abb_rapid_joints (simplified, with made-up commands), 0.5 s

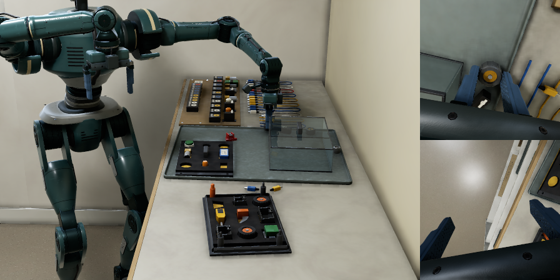R joints 111 22 -92 87 -71 97 -114, 465 -64 269, 0 0 -100, 0 100 0, 110. L joints 73 89 -88 91 90 -75 61, 368 547 38, 0 0 -100, -85 52 0, 32. Torso joints 355. Base. Camera 2047 -583 772, -82 44 -37, 47 88 0
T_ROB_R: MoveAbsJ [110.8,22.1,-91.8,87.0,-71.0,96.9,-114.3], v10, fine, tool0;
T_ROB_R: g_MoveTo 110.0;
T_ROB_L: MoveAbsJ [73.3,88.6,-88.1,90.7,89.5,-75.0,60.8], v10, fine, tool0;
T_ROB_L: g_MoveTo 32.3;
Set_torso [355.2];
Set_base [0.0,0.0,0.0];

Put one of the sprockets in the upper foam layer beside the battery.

T_ROB_R: MoveAbsJ [110.7,22.1,-91.8,86.9,-71.0,96.9,-114.3], v10, fine, tool0;
T_ROB_L: MoveAbsJ [79.1,88.0,-79.1,97.7,89.7,-89.7,66.4], v200, fine, tool0;
T_ROB_L: g_MoveTo 0.5;
Set_base [0.1,-0.1,0.0];
